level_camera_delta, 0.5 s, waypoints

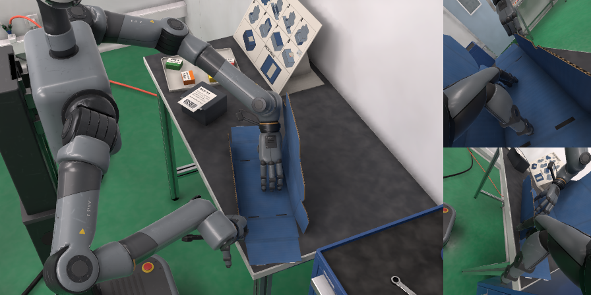R 6 1238 874, 14 99 -3, 23 0 97, 71, tips 16 -13 122, 29 105 124, 6 44 75, -13 40 67. L 110 1254 1149, 1 100 -3, -7 3 100, 96, tips 17 11 122, 29 -105 124, 6 -107 125, -18 -107 121. Base. Camera 1271, -1 70 71, 100 2 0

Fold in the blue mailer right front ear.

R537509493500501499499t500500500i500499500m500500501r500500501 L499507501500500501489t500496501i500498499m500502502r501501499 B500500501
